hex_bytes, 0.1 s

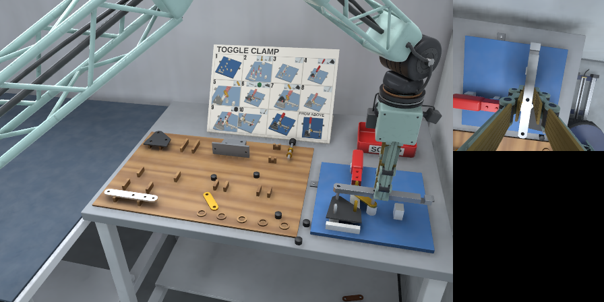R 339 654 788, -1 100 1, -28 0 -96, 22. Base. Camera 744, -3 55 83, 100 6 0

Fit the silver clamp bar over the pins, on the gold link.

7FA7FF81D800800800FFF800800800
